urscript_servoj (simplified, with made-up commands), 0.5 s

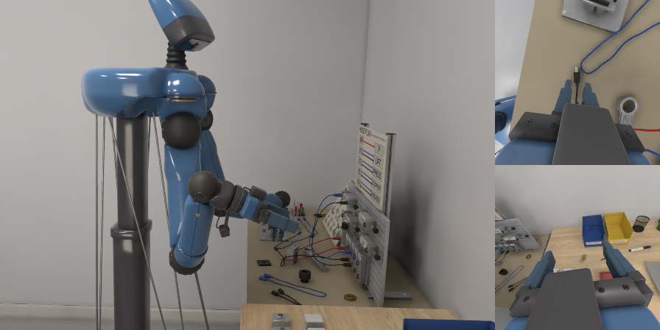R joints 72 9 139 70 -103 -33, 377 -468 448, 92 13 -37, 14 -99 0, 94. L joints 37 12 82 -20 -82 59, 416 563 66, -4 39 -92, 100 10 0, 24. Torso joints 770. Base. Camera 282 -1645 785, -1 99 -17, 100 1 3
right: servoj([1.2527, 0.1618, 2.4178, 1.2133, -1.8010, -0.5724])
right: rq_move(0)
left: servoj([0.6465, 0.2113, 1.4252, -0.3452, -1.4253, 1.0376])
left: rq_move(191)
set_torso([0.770])
set_base([0.000, 0.000, 0.0000])

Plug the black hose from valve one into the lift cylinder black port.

right: servoj([1.2523, 0.1613, 2.4188, 1.2125, -1.8007, -0.5724])
left: servoj([0.6552, 0.2222, 1.3996, -0.3453, -1.4230, 1.0575])
left: rq_move(190)
